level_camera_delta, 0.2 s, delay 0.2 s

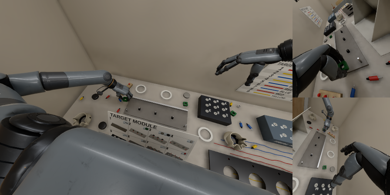R 377 310 305, 0 100 0, -80 0 61, 96, tips 17 -13 122, 29 106 123, 6 107 125, -18 107 121. L -151 597 374, 0 100 0, -100 0 10, 29, tips 17 -24 123, 26 -69 125, 6 -69 124, -13 -42 56. Base. Head 17 57. Camera 693, 0 84 54, 100 0 0

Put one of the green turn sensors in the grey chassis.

R500500500 L568502471500515500485t502481495i499511497m500510497r500500500 B500500500
